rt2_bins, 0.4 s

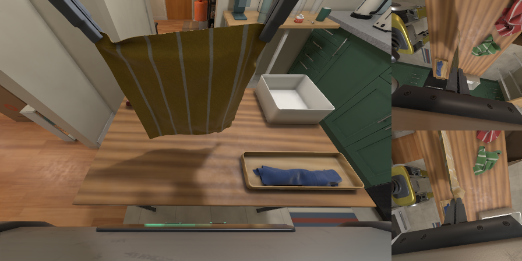R 391 -127 1252, 0 26 -97, 100 0 0, 2. L 391 182 1252, 0 -42 -91, 100 -1 0, 2. Base. Head 0 54. Camera 113 0 1338, 58 0 -81, 0 -100 0

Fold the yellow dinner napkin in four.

0 139 128 127 128 128 128 248 140 128 127 128 128 128 248 128 128 128 128 128
